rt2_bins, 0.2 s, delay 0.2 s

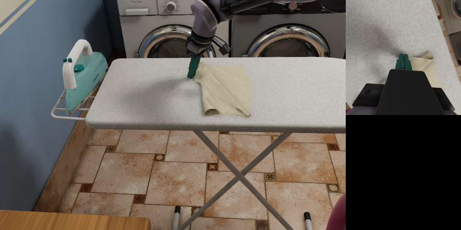R 751 591 894, 16 26 -95, 86 -51 1, 2. Camera -301 474 1554, 78 14 -62, 12 -99 -8

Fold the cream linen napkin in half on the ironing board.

0 129 127 140 126 130 121 255
